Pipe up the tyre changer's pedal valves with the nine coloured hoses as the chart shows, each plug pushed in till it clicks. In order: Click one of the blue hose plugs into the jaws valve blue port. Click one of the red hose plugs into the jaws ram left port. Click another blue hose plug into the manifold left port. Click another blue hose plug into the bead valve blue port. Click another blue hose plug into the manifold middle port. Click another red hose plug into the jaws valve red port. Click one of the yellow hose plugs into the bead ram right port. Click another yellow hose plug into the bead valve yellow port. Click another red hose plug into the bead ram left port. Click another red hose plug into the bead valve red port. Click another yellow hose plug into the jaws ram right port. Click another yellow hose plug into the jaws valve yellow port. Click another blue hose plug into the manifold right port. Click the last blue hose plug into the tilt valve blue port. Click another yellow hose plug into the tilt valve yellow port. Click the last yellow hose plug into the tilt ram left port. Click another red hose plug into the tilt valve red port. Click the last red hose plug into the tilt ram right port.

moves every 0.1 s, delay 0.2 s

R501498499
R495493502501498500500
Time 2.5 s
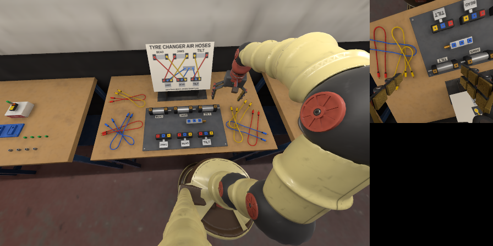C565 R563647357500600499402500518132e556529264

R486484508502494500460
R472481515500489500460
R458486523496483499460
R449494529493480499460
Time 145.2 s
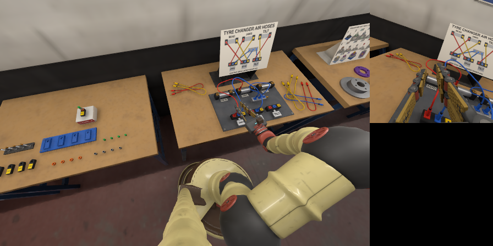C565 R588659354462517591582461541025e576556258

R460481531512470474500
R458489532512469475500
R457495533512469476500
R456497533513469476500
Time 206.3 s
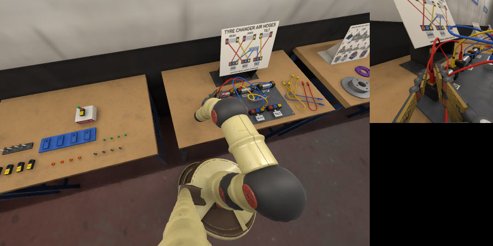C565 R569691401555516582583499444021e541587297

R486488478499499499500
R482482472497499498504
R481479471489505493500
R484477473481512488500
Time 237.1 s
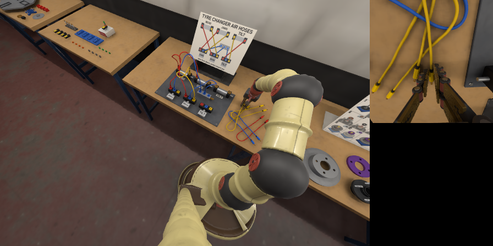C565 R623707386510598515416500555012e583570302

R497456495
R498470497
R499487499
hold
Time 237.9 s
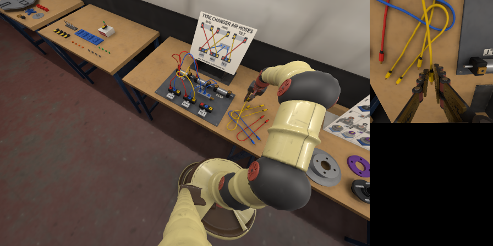C565 R622690385510598515416500555012e580561296

R500497497
hold
hold
hold
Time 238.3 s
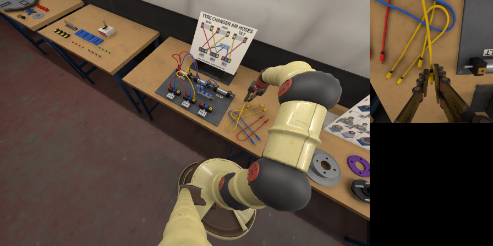C565 R622689384510598515416500555012e580560295

R497481497502502500500
R495463494505504501500
R492444489508506503500
R488439482509509506500
R486434480511511508500
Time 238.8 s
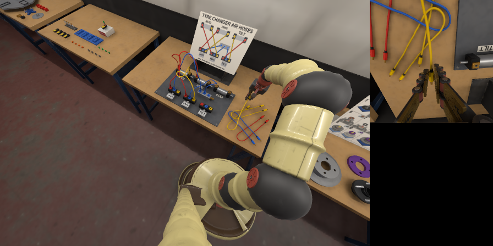C565 R620680383510598519418497558012e577556290

R484434478511512510500
R483434478512513511500
R482434478513514512500
R483433477514514512500
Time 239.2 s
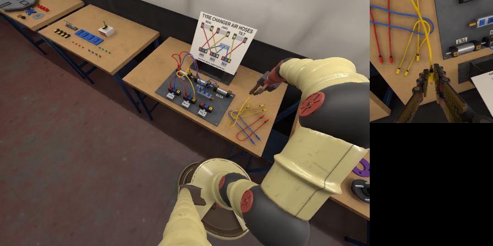C565 R615655376504594534429479568012e570544272

R483433477515513512500
R485431479516512512500
R487430482517512512500
R492428489518511512500
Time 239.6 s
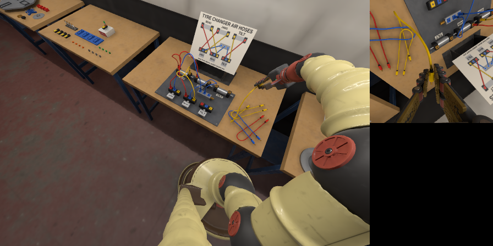C565 R608629367499585552448455573012e560536249

R497428496518511511500
R501427501518510511500
R504428504518509511500
R510430511519508513500
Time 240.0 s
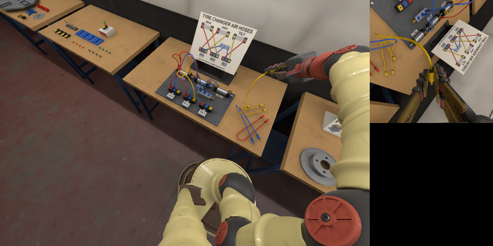C565 R606601364497570572468431565012e549534233

R515438516517507513500
R513461513512504509500
hold
R501497499
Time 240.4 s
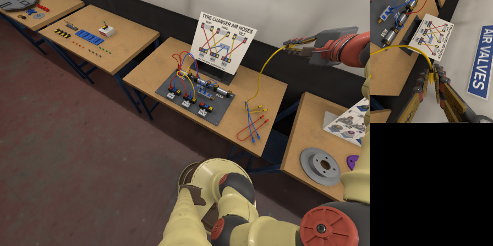C565 R610575369495551586487414550012e546534230

hold
hold
hold
R501500500
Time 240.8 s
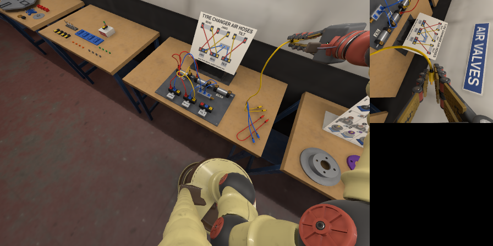C565 R610573370495548588488413547012e546534230

R502501501
hold
hold
hold
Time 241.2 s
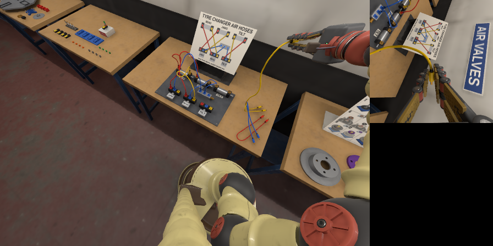C565 R610574370495548587488413547012e546534230

R500499498
hold
hold
R497488493
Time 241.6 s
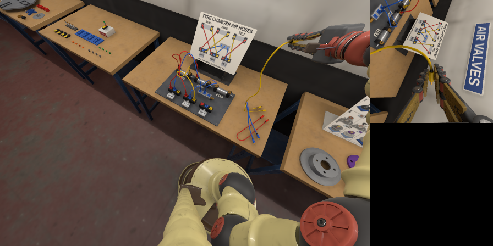C565 R611574370495548588488413547012e546534231

R494477490
R500471498
R506474509
R502478502
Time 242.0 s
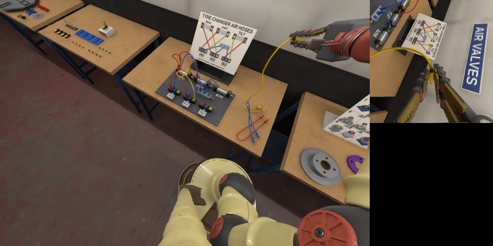C565 R609569368495548588488413547012e544533229

R493478486
R495476488
R503476502
R502482503499500501500
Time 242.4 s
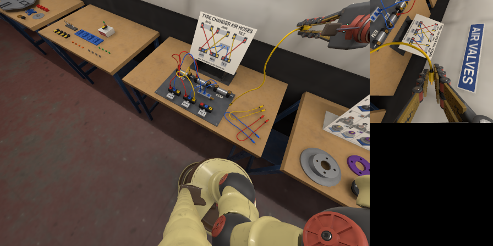C565 R609562368495548587488413548012e544532228

R495485492
R494486488
R499486495
R503493503
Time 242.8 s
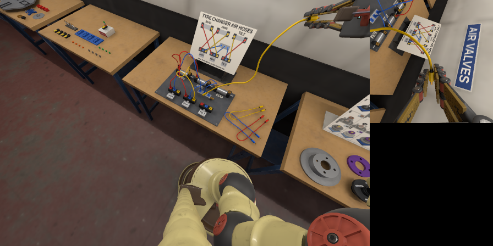C565 R608553367495549587489413548012e544531228

hold
hold
R500498498
hold
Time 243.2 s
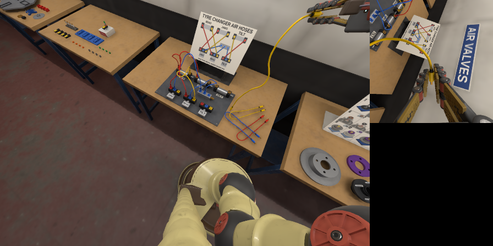C565 R609551368495549587489413548012e545530229

hold
hold
R500498498
hold
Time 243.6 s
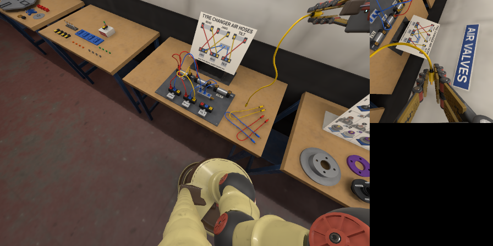C565 R609551368495548587489413548012e545530229

hold
hold
hold
hold
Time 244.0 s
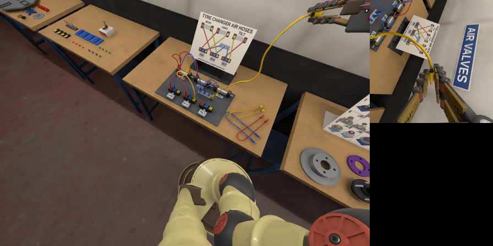C565 R609551367495548587489413548012e544530229

hold
hold
hold
hold
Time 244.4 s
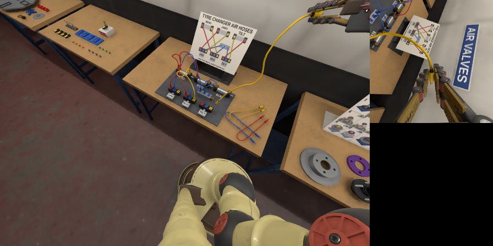C565 R609551367495548587489413548012e544530229

hold
hold
R514500508500501500500
R528502519499502501500
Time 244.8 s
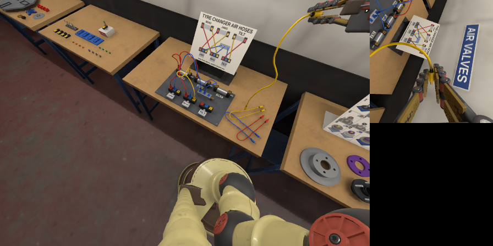C565 R609551367495548587489413548012e544530229

R543506531
R550507536499502501500
R555507538500503501500
R555505537
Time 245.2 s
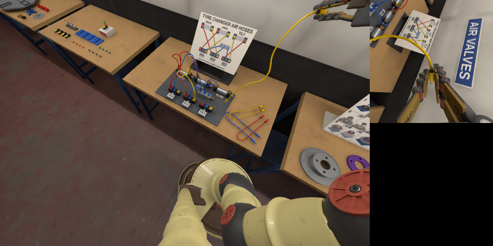C565 R621553377496550586490414550012e552529238

R555505537502503500500
R554505538502503499500
R554508539503503498500
R551513538
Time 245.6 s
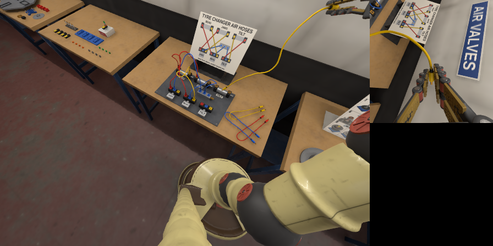C565 R642556392498551586493414551012e569531255

R540529531500502501500
R526544523498502504500
R508557512497501508500
R493561505497500513500
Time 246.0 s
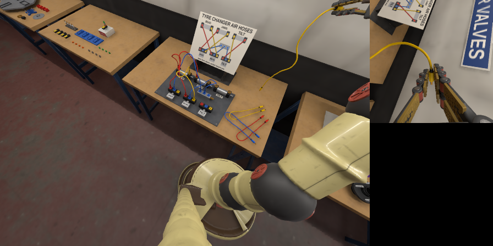C565 R661566406499552586495415552012e586538271

R477560500499501519500
R465556499501501523500
R453549499503501526500
R446544499504501528500
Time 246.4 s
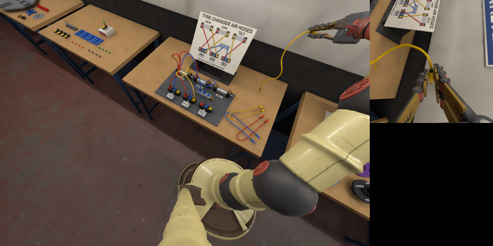C565 R657591409489553584513417554012e591543276

R443540499505503529500
R443539499505504529500
R443539499504505529500
R443539500504506529500
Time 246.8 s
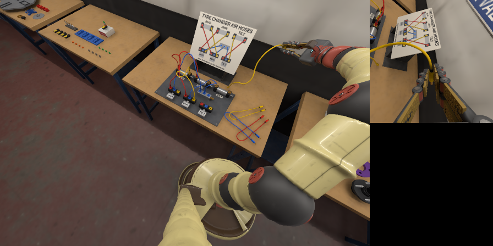C565 R636609409475540588546425547012e588545275

R442537503503507528500
R442536505503507527500
R442535507502507525500
R442536508501507523500
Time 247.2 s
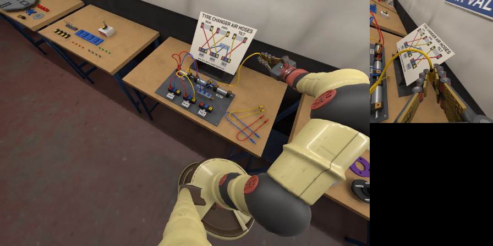C565 R614625410470525592576447538012e583549276

R442535509500507521500
R442536509499506519500
R444538508498505516500
R446541508496504514500
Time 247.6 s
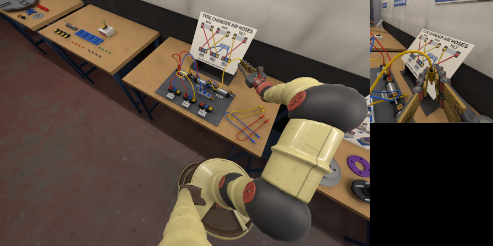C565 R591639414474515595592473529012e577555281

R450542508496503511500
R455543509496501508500
R465542510496500506500
R476537511496499504500
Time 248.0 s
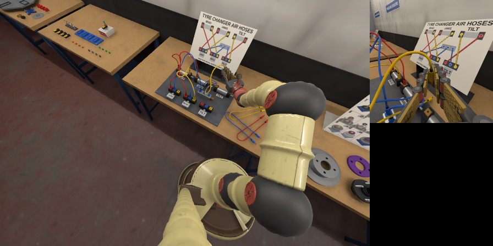C565 R570657418476515596596491525012e570562289

R486530510497499502500
R492523508
R496513504499499500500
R499504501
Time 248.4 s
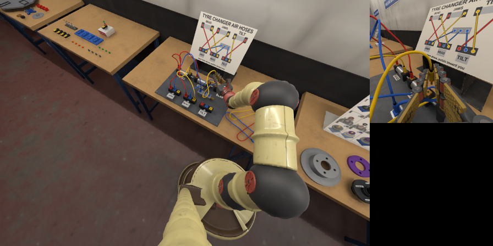C565 R561670422475518595597497526012e567571298

hold
hold
hold
hold
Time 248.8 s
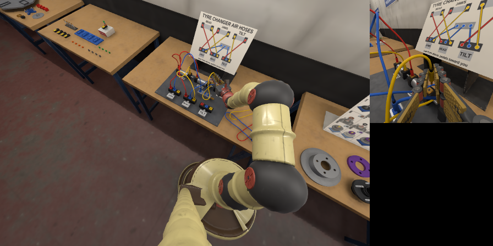C565 R560674423474519595596497527012e567573301

hold
R502498500
hold
hold
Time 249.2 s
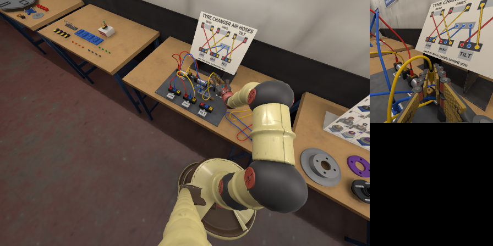C565 R560674424474519595596497527012e567573301

hold
hold
hold
hold
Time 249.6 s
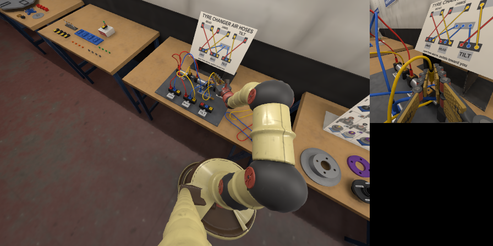C565 R560674424474519595596497527012e567573301

hold
hold
hold
hold
